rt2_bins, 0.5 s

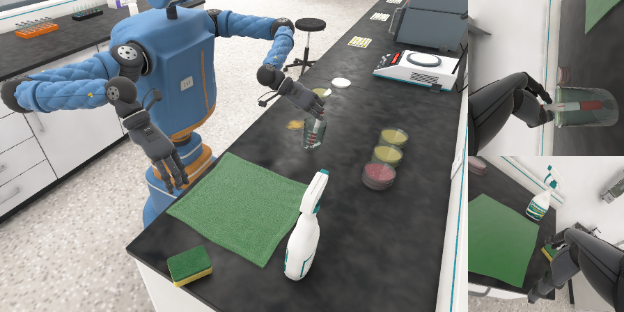R 440 -489 164, 2 0 -100, 97 -23 2, 96, tips 17 -13 122, 29 106 123, 6 107 125, -18 107 121. L 661 19 129, 57 51 -64, -79 56 -25, 5, tips 16 -30 124, 25 -59 126, 6 -44 66, -13 -41 59. Camera 897 -882 693, -42 64 -64, 85 53 -2

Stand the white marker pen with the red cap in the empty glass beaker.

0 128 128 128 128 128 128 0 128 128 128 128 128 128 128 128 128 128 128 128 128 128 128 128 128 128 214 128 134 128 129 120 128 128 128 130 128 128 130
